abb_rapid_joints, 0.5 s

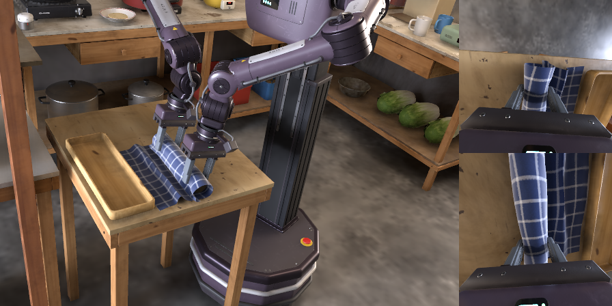R joints 79 23 -109 92 -67 -23 89, 472 -86 31, 18 -7 -98, 92 -34 20, 47. L joints 85 20 -117 83 -53 -9 43, 529 70 31, 18 -7 -98, 92 -34 19, 48. Torso joints 765. Camera 1340 706 774, -70 -47 -54, -61 78 12
T_ROB_R: MoveAbsJ [78.7,22.6,-108.6,91.7,-66.9,-22.6,88.6], vmax, fine, tool0;
T_ROB_R: g_MoveTo 47.4;
T_ROB_L: MoveAbsJ [84.7,20.0,-116.6,82.6,-53.0,-9.4,42.5], vmax, fine, tool0;
T_ROB_L: g_MoveTo 47.5;
Set_torso [765.2];

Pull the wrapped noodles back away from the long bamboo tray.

T_ROB_R: MoveAbsJ [78.2,23.3,-107.4,93.4,-68.2,-16.4,89.9], vmax, fine, tool0;
T_ROB_R: g_MoveTo 43.6;
T_ROB_L: MoveAbsJ [85.8,19.8,-116.9,84.1,-58.7,-4.4,44.4], vmax, fine, tool0;
T_ROB_L: g_MoveTo 43.6;
